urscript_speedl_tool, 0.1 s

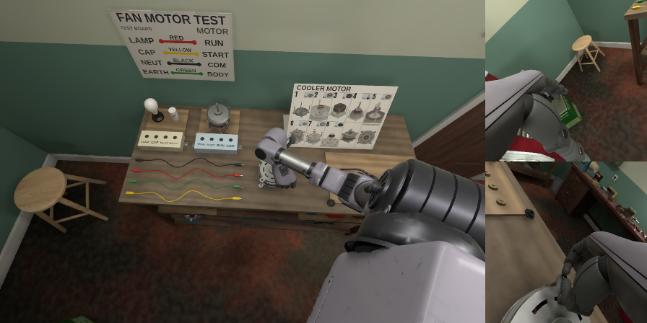R 176 879 317, 0 100 0, 46 -1 -89, 0, tips 15 36 108, 22 55 110, 5 44 70, -11 40 62, -27 38 56. L -314 756 -351, 0 100 0, 91 0 -42, 96, tips 15 12 123, 26 -105 124, 5 -106 125, -16 -106 122, -40 -102 103. Base. Head -57 65. Camera 953, 0 91 42, 100 0 0

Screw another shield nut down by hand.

speedl(in_tool([0.000, 0.000, 0.000, 0.04, 0.02, 0.65]), a=5) # right
rq_move(254) # right
set_thumb([0.000, 0.000, 0.000]) # right
set_index([0.000, 0.000, 0.000]) # right
set_middle([0.000, 0.000, -0.018]) # right
set_ring([0.000, 0.000, -0.014]) # right
set_little([0.000, 0.000, 0.000]) # right
speedl(in_tool([0.000, 0.000, 0.000, 0.00, 0.00, 0.00]), a=5) # left
rq_move(0) # left
set_thumb([0.000, 0.000, 0.000]) # left
set_index([0.000, 0.000, 0.000]) # left
set_middle([0.000, 0.000, 0.000]) # left
set_ring([0.000, 0.000, 0.000]) # left
set_little([0.000, 0.000, 0.000]) # left
set_base([0.000, 0.000, 0.00])
set_head([0.00, 0.00])
